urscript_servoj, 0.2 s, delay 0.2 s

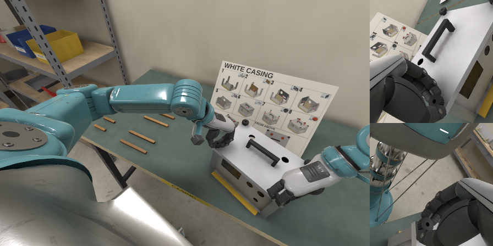R joints 76 27 -80 92 109 -82 -74, 381 -54 1008, 1 -1 -100, -72 70 -1, 17, tips 15 30 124, 24 62 125, 6 62 124. L joints 51 54 -57 128 50 -70 32, 421 167 1008, -1 1 -100, -83 56 1, 15, tips 16 -32 124, 24 -62 124, 6 -62 124. Torso joints 384. Base. Head 39 47. Camera 106 50 1441, 54 43 -73, 63 -78 0
servoj([1.3284, 0.4661, -1.3930, 1.6015, 1.9005, -1.4273, -1.2991]) # right
rq_move(210) # right
set_thumb([0.015, 0.030, 0.124]) # right
set_index([0.024, 0.062, 0.125]) # right
set_middle([0.006, 0.062, 0.124]) # right
servoj([0.8910, 0.9492, -0.9952, 2.2285, 0.8684, -1.2155, 0.5554]) # left
rq_move(215) # left
set_thumb([0.016, -0.032, 0.124]) # left
set_index([0.024, -0.062, 0.124]) # left
set_middle([0.006, -0.062, 0.124]) # left
set_torso([0.384])
set_base([0.000, 0.000, 0.0000])
set_head([0.6774, 0.8121])

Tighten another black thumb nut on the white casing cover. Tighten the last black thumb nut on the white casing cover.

servoj([1.2807, 0.6994, -1.4097, 1.9752, 1.5022, -0.9976, -0.3579]) # right
rq_move(252) # right
set_thumb([0.018, 0.053, 0.115]) # right
set_index([0.022, 0.052, 0.121]) # right
set_middle([0.006, 0.054, 0.120]) # right
servoj([1.0303, 0.9197, -1.0509, 1.8959, 1.5957, -1.1486, -0.6134]) # left
rq_move(255) # left
set_thumb([0.017, -0.058, 0.113]) # left
set_index([0.022, -0.051, 0.120]) # left
set_middle([0.005, -0.051, 0.119]) # left
set_base([0.000, 0.000, -0.0001])
set_head([0.6759, 0.8121])
